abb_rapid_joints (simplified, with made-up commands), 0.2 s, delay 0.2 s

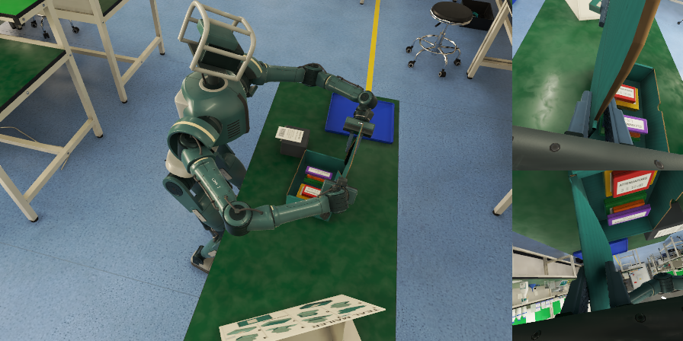R joints 82 41 -78 77 -50 66 -63, 550 -90 197, -1 82 -57, -100 1 3, 21. L joints 75 39 -67 75 123 -71 -61, 553 93 194, -2 -82 -57, -100 1 3, 17. Torso joints 330. Base. Camera 538 -976 1215, -21 62 -76, 93 35 3
T_ROB_R: MoveAbsJ [81.6,40.6,-77.9,76.6,-49.6,65.8,-62.7], v10, fine, tool0;
T_ROB_R: g_MoveTo 21.4;
T_ROB_L: MoveAbsJ [75.3,38.5,-67.2,74.8,123.0,-71.3,-60.9], v10, fine, tool0;
T_ROB_L: g_MoveTo 17.2;
Set_torso [330.0];
Set_base [0.0,0.0,0.0];

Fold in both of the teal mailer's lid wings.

T_ROB_R: MoveAbsJ [81.8,38.9,-78.0,74.9,-50.0,65.4,-62.7], v40, fine, tool0;
T_ROB_R: g_MoveTo 6.4;
T_ROB_L: MoveAbsJ [75.7,36.7,-67.2,72.6,122.7,-71.6,-61.2], v50, fine, tool0;
T_ROB_L: g_MoveTo 0.3;
